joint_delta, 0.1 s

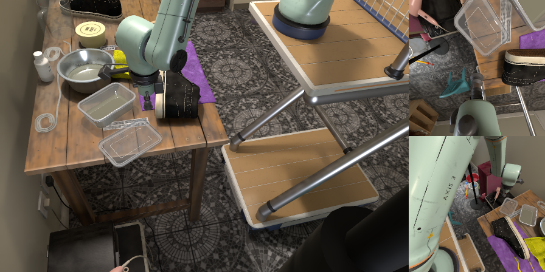R joints -24 49 6 105 -10 27 37, 771 144 179, -1 0 -100, 0 -100 0, 40. Camera 805 705 730, -21 -61 -77, -97 25 7

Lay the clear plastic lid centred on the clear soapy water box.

R531543504458484498483500
